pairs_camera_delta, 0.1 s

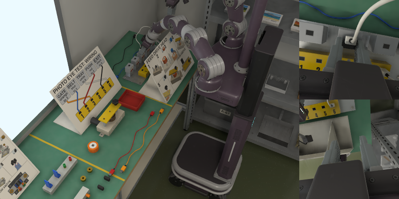R 133 -528 2055, -7 65 76, 46 -65 60, 40. L -45 -314 2147, -39 47 79, 45 -65 61, 26. Base. Camera 1456, 1 -68 -73

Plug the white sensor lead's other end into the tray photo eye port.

R: position x=+0 y=+0 z=+0 | L: position x=+0 y=+0 z=+0 rotation rx=-0.1 ry=+0.0 rz=-0.1 grip=+6 | base forward=+0 left=+0 turn_left=+0.0
